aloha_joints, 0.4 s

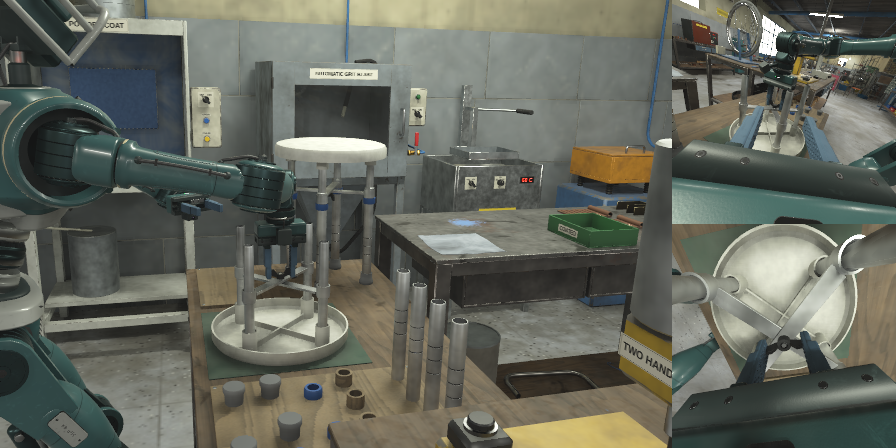R joints 79 31 -92 85 -99 81 -17, 506 -139 152, 0 -1 -100, 95 -31 0, 45. L joints 69 60 -102 91 12 54 -127, 458 143 250, 12 -99 0, -99 -12 0, 56. Torso joints 400. Base. Camera -176 -1268 607, 58 78 -25, 81 -59 2
[1.208, 1.040, -1.775, 1.590, 0.205, 0.935, -2.222, 0.51, 1.373, 0.537, -1.612, 1.487, -1.733, 1.420, -0.290, 0.41, 0.400, 0.000, 0.000, 0.000]

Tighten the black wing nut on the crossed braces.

[1.208, 1.040, -1.775, 1.591, 0.205, 0.935, -2.223, 0.51, 1.363, 0.539, -1.601, 1.490, -1.741, 1.426, -0.079, 0.32, 0.400, 0.000, 0.000, 0.000]
